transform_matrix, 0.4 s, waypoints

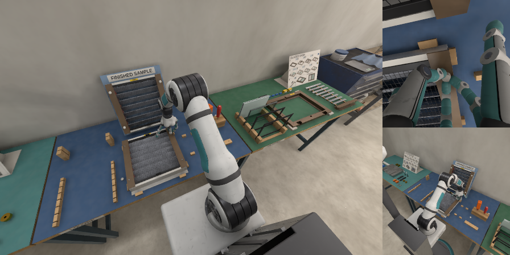R 648 38 65, 0 0 -100, -91 -42 0, 10, tips 0 -13 145, 98 -32 141, 8 11 145, -8 11 146, -95 -31 142. Base. Camera 12 156 846, 59 -26 -76, -40 -92 0
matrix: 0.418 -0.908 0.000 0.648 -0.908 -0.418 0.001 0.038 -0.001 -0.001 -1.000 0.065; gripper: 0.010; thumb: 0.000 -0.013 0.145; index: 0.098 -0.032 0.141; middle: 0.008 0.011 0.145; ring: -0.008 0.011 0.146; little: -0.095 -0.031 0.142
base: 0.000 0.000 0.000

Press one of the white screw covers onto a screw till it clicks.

matrix: 0.418 -0.908 0.000 0.648 -0.908 -0.418 0.001 0.039 -0.001 0.000 -1.000 0.059; gripper: 0.000; thumb: 0.000 -0.004 0.140; index: 0.099 -0.032 0.140; middle: 0.002 0.003 0.140; ring: -0.002 0.003 0.140; little: -0.093 -0.030 0.143
